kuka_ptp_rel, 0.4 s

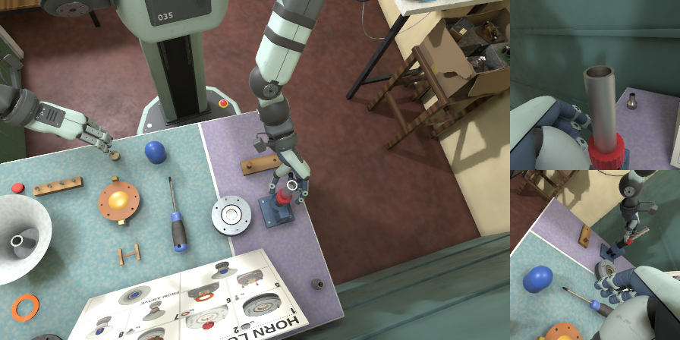R joints 155 2 -56 133 -65 -30 -82, 336 -283 199, 0 0 -100, 48 88 0, 81, tips 13 -10 103, 18 89 104, 3 89 105, -11 90 102. L joints 129 -2 28 109 37 30 74, 589 85 125, 48 -46 -75, -69 -73 0, 34, tips 13 -8 105, 13 -71 105, 5 -36 62, -8 -33 56. Torso joints 679. Base. Camera 713 -121 807, -28 22 -93, 38 92 10

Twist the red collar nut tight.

L: PTP_REL {A1 -2.83, A2 -7.94, A3 5.01, A4 -6.68, A5 17.33, A6 -11.24, A7 18.45}
L: GRIP(33.5)
